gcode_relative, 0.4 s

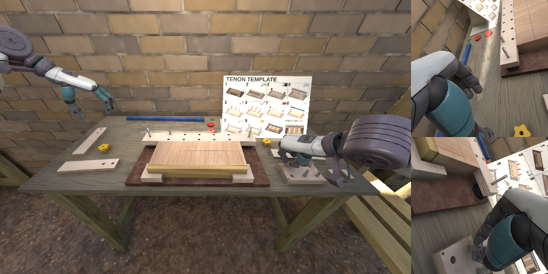R 656 -237 52, 29 -21 -93, 73 68 7, 0, tips 21 45 153, 25 69 155, 9 54 83. L 690 529 175, 1 0 -100, -57 82 0, 68, tips 21 -14 153, 29 -102 155, 6 -102 155. Camera 263 13 426, 79 12 -60, 15 -99 0

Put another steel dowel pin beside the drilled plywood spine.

T1 G91 G1 X0.5 Y-0.8 Z14.8
T1 M100 (thumb) 1.0 1.0 0.4
T1 M100 (middle) 0.0 1.1 -2.1
T2 G91 G1 X0.0 Y0.0 Z0.0 A0.0 B0.0 C0.0 S67.9
